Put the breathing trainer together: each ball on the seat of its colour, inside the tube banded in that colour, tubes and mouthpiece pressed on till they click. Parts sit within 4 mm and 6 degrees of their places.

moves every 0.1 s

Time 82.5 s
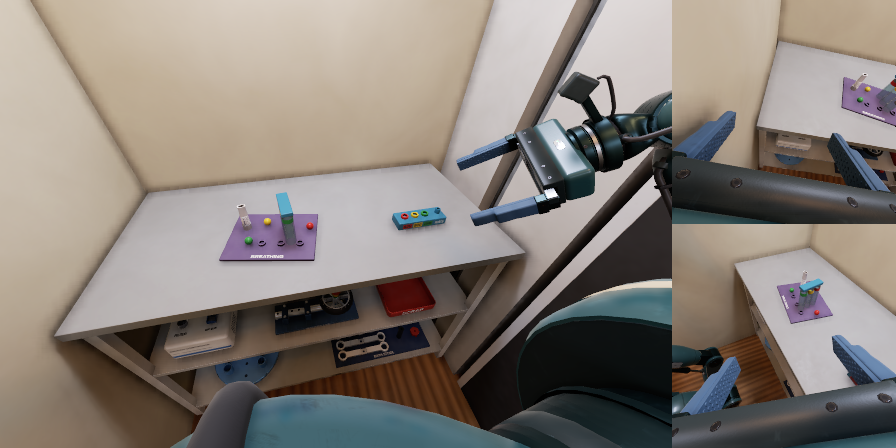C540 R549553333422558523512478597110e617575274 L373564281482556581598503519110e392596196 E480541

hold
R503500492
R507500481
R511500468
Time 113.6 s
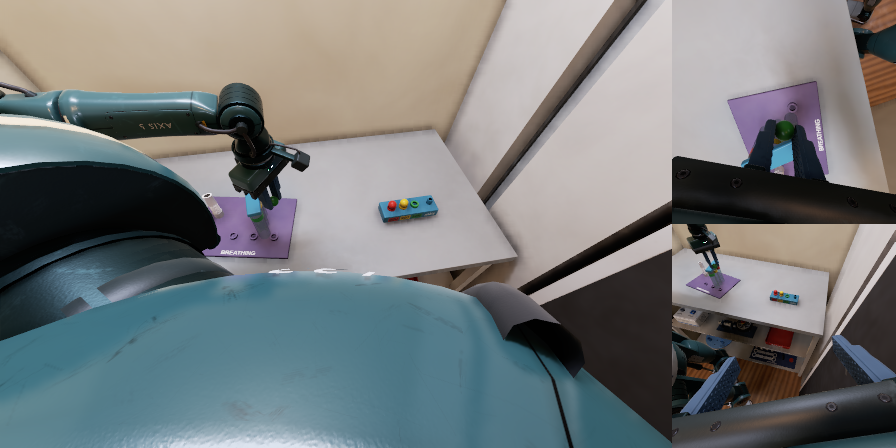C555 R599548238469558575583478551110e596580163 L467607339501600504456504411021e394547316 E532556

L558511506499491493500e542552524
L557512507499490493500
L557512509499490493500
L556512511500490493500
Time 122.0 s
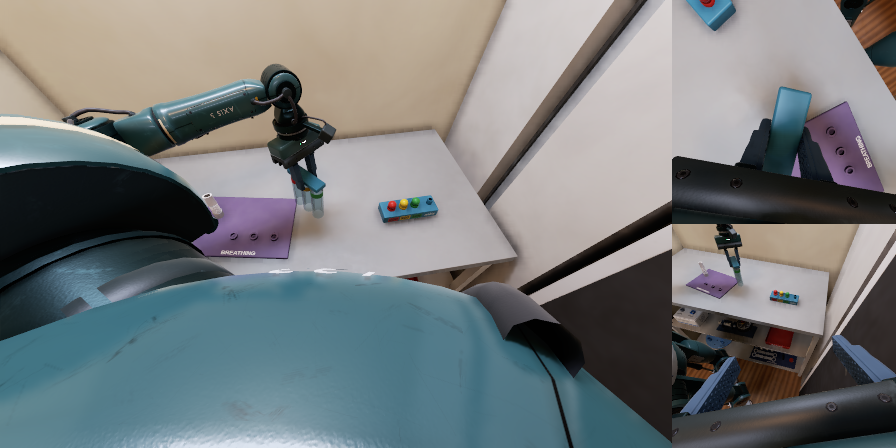C555 R599548238469558575583478551110e596580163 L484609355514598487436499424031e409561326 E532556

L540496510501481500500
L540496511501481499500
L540496511501481500500
L540495511501481500500
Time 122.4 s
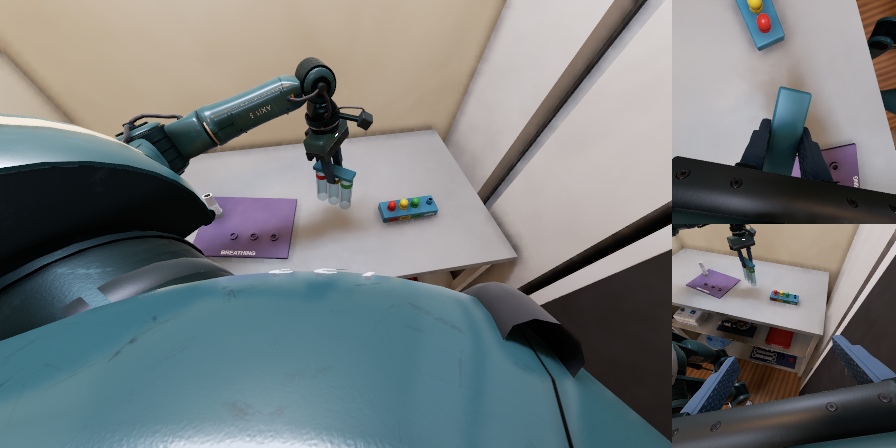C555 R599548238469558575583478551110e596580163 L501607360517598492459500409031e423567331 E532556

L540495511500481500500
L540495511501481499500
L540496511501481499500
L539496510501481500500
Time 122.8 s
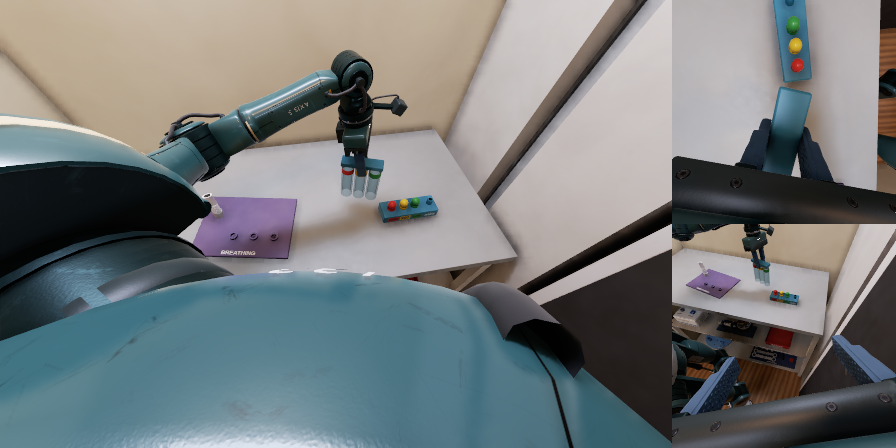C555 R599548238469558575583478551110e596580163 L518605365519598497486500401031e439569335 E532556

L539495510501481500500
L539495510501481500500
L536496510501483500500
L527497508501487499500
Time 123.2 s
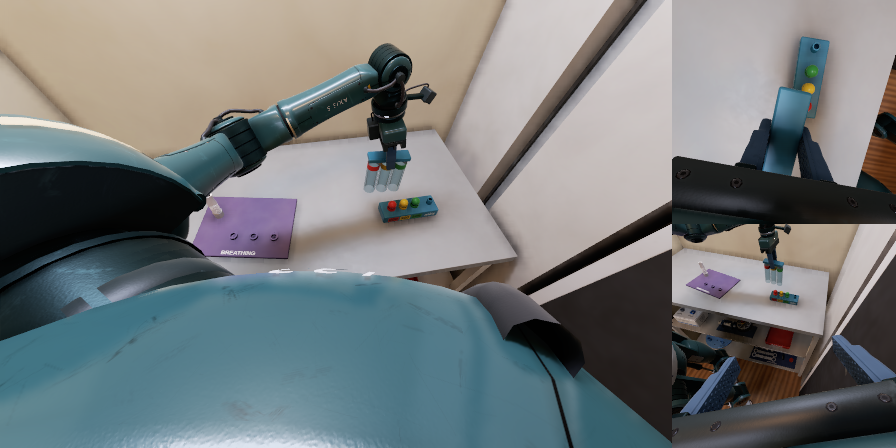C555 R599548238469558575583478551110e596580163 L534604369518598503512500401031e455568337 E532556

L518498506500491499500
L509499503500495500500
hold
hold
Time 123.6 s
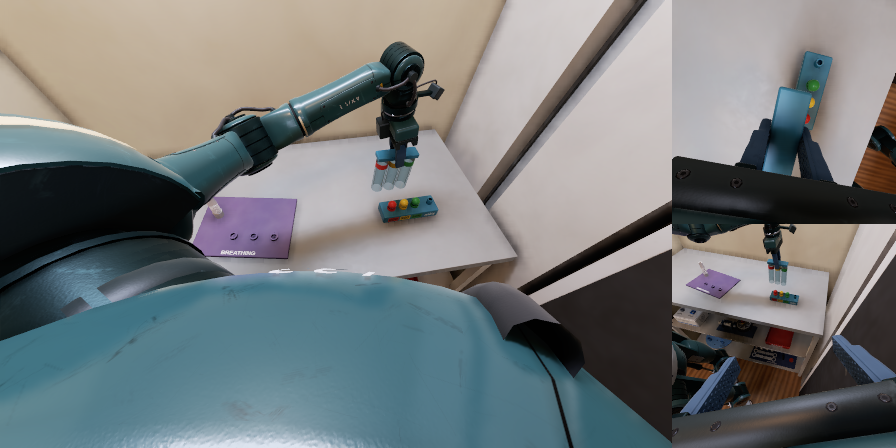C555 R599548238469558575583478551110e596580163 L537603370518598504519501402031e461567337 E532556

hold
hold
L508500492
L517501484
L524501478
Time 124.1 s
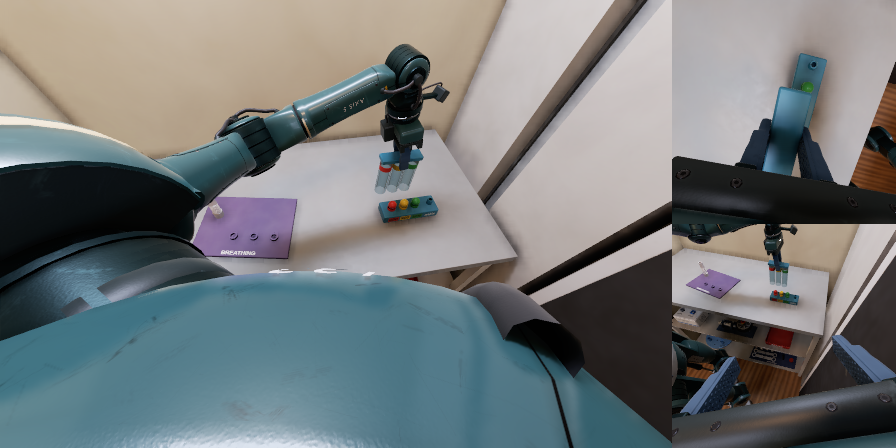C555 R599548238469558575583478551110e596580163 L540604366518598504518500402031e463568337 E532556

L525502478
L518508483e515508493
L509514491
L503516497
